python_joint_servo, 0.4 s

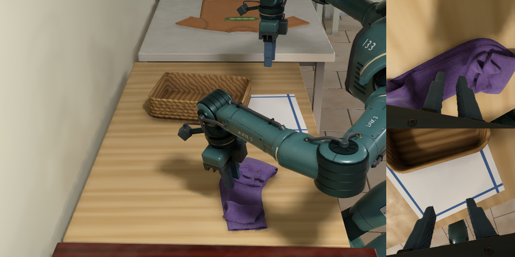R joints 103 48 -82 116 -74 102 -109, 382 -175 161, 0 0 -100, 0 -100 0, 46. L joints 74 74 -73 110 105 -88 17, 385 301 48, -10 -31 -95, -30 -90 33, 18. Torso joints 256. Base. Camera 138 1476 758, 25 -86 -44, -96 -27 -2
right.servo_j([1.799, 0.832, -1.435, 2.023, -1.292, 1.774, -1.911])
right.gripper.move(0.046)
left.servo_j([1.298, 1.294, -1.273, 1.922, 1.832, -1.533, 0.299])
left.gripper.move(0.018)
torso.move(0.256)
base.move(0.000, 0.000, 0.000)

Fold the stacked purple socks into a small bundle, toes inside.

left.servo_j([1.339, 1.294, -1.253, 1.956, 1.789, -1.585, 0.379])
